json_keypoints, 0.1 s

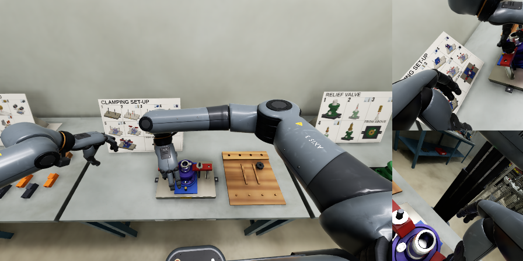R 407 65 155, 0 0 -100, -99 -14 0, 96, tips 16 -22 116, 29 106 123, 6 107 124, -13 40 67. L 460 321 222, 0 0 -100, -85 53 0, 57, tips 17 -10 124, 27 -84 125, 6 -84 125, -13 -40 67. Base. Head -4 47. Camera 131 -5 689, 68 -4 -73, -6 -100 0
{"right": {"points": [406.5, 65.7, 275.0, 464.3, 73.6, 155.1, 349.4, 57.1, 154.8], "thumb": [15.6, -22.1, 116.4], "index": [29.1, 105.8, 123.0], "middle": [5.6, 107.3, 124.4], "ring": [-13.1, 40.4, 66.8]}, "left": {"points": [460.2, 320.5, 341.9, 427.0, 340.9, 222.0, 492.8, 300.3, 221.8], "thumb": [16.6, -9.9, 123.8], "index": [26.9, -83.7, 124.8], "middle": [5.6, -83.7, 124.8], "ring": [-13.1, -40.0, 66.7]}, "base": [0.0, 0.0, 0.000], "head": [-0.064, 0.819]}

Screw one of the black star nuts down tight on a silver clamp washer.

{"right": {"points": [405.2, 64.5, 274.3, 462.4, 71.9, 154.1, 347.5, 55.9, 154.5], "thumb": [19.0, -18.3, 118.8], "index": [29.3, 105.9, 123.0], "middle": [5.6, 107.4, 124.4], "ring": [-13.2, 40.2, 66.4]}, "left": {"points": [459.6, 320.1, 342.8, 426.6, 340.4, 222.8, 492.3, 299.9, 222.7], "thumb": [16.7, -9.4, 123.8], "index": [26.8, -83.9, 124.8], "middle": [5.6, -84.2, 124.8], "ring": [-13.1, -39.9, 66.8]}, "base": [-0.1, 0.0, -0.001], "head": [-0.065, 0.819]}
